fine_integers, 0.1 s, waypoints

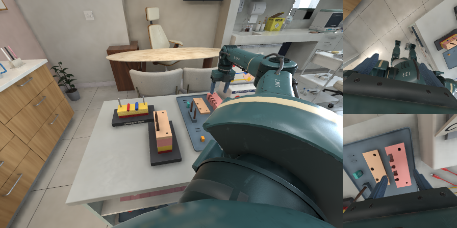R 284 -758 980, 1 0 -100, -67 -74 0, 68. L 257 131 1387, 0 0 -100, 0 -100 0, 110. Base. Head -52 40. Camera 82 -67 1372, 47 -60 -64, -79 -62 0
28412,-75779,97991,-29284,11325,-77,6799,25709,13071,138739,31400,16,10,11000,0,0,0,-9063,6971

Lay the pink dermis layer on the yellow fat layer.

28350,-75780,97038,-29293,11234,38,6799,25735,13088,138664,31402,17,9,11000,46,-6,4,-8992,6968
